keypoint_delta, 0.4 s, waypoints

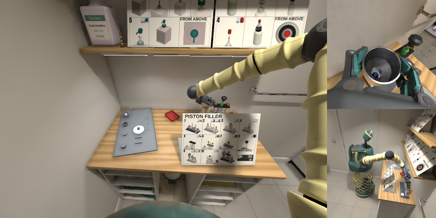R 340 464 713, 65 58 48, 60 0 -80, 78. Base. Camera 642, 0 61 79, 100 0 0

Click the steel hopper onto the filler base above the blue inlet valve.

R498507501507501492495501507
